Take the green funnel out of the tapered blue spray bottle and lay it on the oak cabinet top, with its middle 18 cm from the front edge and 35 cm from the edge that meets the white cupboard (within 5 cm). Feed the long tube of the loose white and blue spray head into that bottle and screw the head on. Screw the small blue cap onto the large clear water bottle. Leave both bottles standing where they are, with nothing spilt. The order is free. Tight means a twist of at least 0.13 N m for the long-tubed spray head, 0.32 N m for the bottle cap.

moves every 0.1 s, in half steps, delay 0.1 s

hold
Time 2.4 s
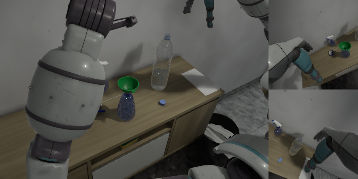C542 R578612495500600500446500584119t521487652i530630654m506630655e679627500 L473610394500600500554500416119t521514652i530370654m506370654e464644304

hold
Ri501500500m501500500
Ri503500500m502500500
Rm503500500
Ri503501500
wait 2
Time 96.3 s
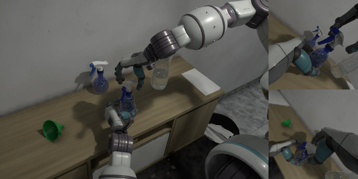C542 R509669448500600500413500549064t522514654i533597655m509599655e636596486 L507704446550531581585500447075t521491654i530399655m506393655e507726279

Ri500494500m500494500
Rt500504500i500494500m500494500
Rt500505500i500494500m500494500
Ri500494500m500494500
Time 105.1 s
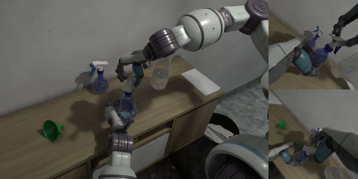C542 R509668448500600501419499559042t521527653i534589654m509589654e632606489 L507704446550530581585500447075t522491654i530399655m506393655e507725279

R501506501
Ri500496500m500495500
Rt500503500i500496500m500495500
Ri500496500
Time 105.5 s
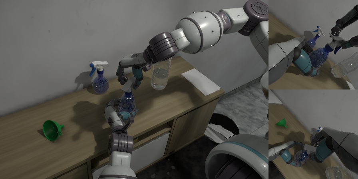C542 R509669448499600500419499559034t521530653i534586654m509584654e632606489 L507704446550531581585500447075t522491654i530399655m506393655e507725279

Rt500503500i500496500m500495500
Rt500503500i500496500m500495500
Rt500503500i500496500m500501500
Rt500503500i500496500m500502500
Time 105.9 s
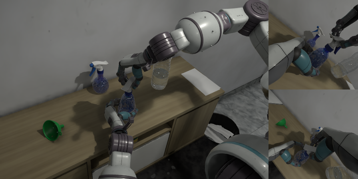C542 R509669448499600500419499559026t521533653i534581654m509579655e632606489 L507704446550531581585500447075t521491654i530400655m506393655e507725279

R500502500500504500500t500499500i500498500
R500502500500520500500t500505499i499497499m500495499
R499500499499540499500t501511497i499494498m500491497e470474479
R499500499499564499500t502517496i499492498m500490497
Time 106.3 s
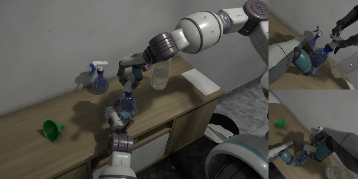C542 R509669448499600500423499563025t521534653i534579655m509580655e631606488 L507704446550531581585500447075t521491654i530400655m506393655e507725279

R497500500501582499500i499493498
R497500500501590499500t502516496i499493498m499491497
R497500500501590499500
R497500500503590497500
